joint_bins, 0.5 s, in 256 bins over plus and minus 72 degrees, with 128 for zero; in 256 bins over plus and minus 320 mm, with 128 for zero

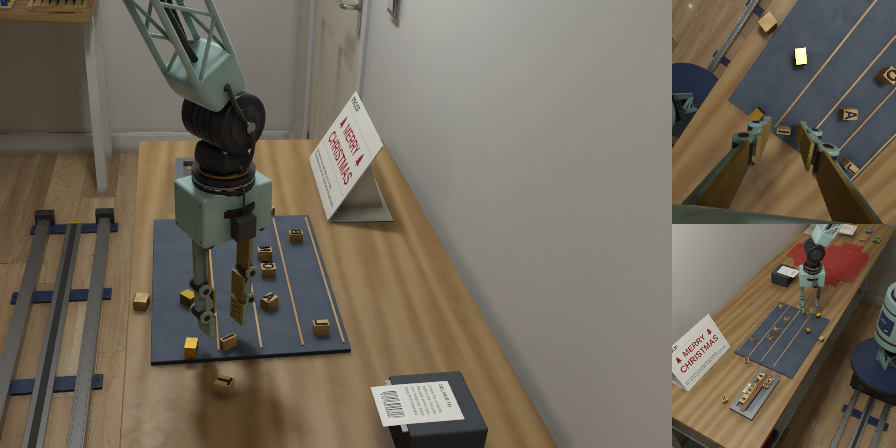R joints 10 25 127 1 27 -81, 600 -95 69, 1 1 -100, 94 -33 0, 46. Torso joints 6. Base. Camera -185 -690 820, 77 40 -51, 50 -86 7

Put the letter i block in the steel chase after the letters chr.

128 130 129 128 125 128 53 128 128 128 128
